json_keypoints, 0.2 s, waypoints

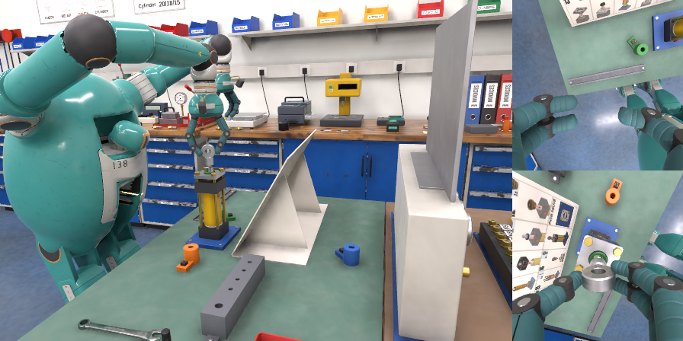R 405 3 260, -1 -3 -100, -92 -39 2, 30, tips 0 -24 145, 12 23 146, -12 23 146. L 330 277 306, 0 0 -100, -25 -97 0, 41, tips 0 30 129, 12 -28 130, -12 -28 130. Base. Camera 850 -850 457, -33 91 -26, 94 33 -4
{"right": {"points": [405.6, 6.0, 380.0, 427.7, 12.5, 259.6, 381.9, -7.0, 260.4], "thumb": [0.0, -24.1, 145.1], "index": [11.5, 22.9, 146.3], "middle": [-11.5, 22.7, 146.4]}, "left": {"points": [330.7, 277.0, 426.5, 322.9, 247.6, 306.5, 338.1, 306.5, 306.5], "thumb": [0.0, 29.6, 129.1], "index": [11.5, -28.3, 130.5], "middle": [-11.5, -28.4, 130.3]}, "base": [0.0, 0.0, 0.000]}

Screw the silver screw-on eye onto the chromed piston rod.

{"right": {"points": [407.4, 6.1, 380.1, 422.8, 3.1, 259.9, 388.1, 3.6, 260.4], "thumb": [0.0, -12.0, 140.7], "index": [11.5, 13.1, 143.5], "middle": [-11.5, 12.3, 143.5]}, "left": {"points": [330.7, 277.3, 426.4, 322.9, 247.7, 306.4, 338.2, 307.0, 306.4], "thumb": [0.0, 29.5, 129.1], "index": [11.5, -28.4, 130.4], "middle": [-11.5, -28.5, 130.3]}}
